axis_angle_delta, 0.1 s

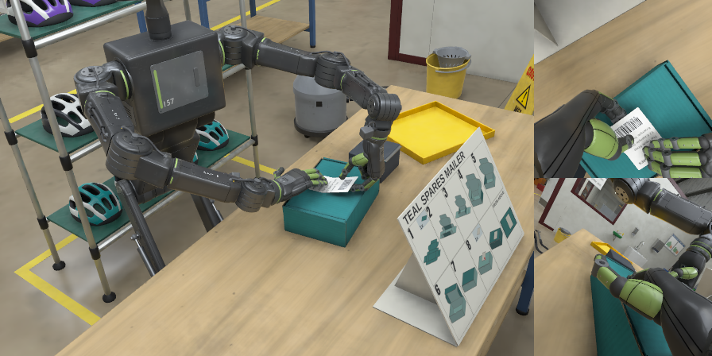R 473 126 910, -9 52 -85, -6 85 52, 24, tips 91 68 74, 21 107 124, 2 107 125, -14 109 121, -29 103 103. L 550 213 958, -63 -41 -66, -65 -20 73, 14, tips 15 -33 124, 22 -65 125, 7 -61 125, -10 -42 58, -21 -40 53. Base. Camera 1413 -617 1768, -69 46 -55, 59 80 -7

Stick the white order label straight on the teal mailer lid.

right position: -0.2 -0.2 -0.8; rotation: -0.96 0.20 0.17 1.6; gripper: 0.9; thumb: 0.0 0.0 0.0; index: 0.0 0.0 0.0; middle: 0.5 -1.5 0.2; ring: 0.1 -0.1 0.1; little: 0.1 0.1 0.0
left position: 1.0 0.4 0.9; rotation: 0.11 -0.95 0.29 0.4; gripper: 2.3; thumb: 0.0 0.2 0.0; index: 0.1 -0.3 0.0; middle: -0.1 -0.7 -0.1; ring: 0.0 0.1 0.5; little: 0.1 0.1 0.4
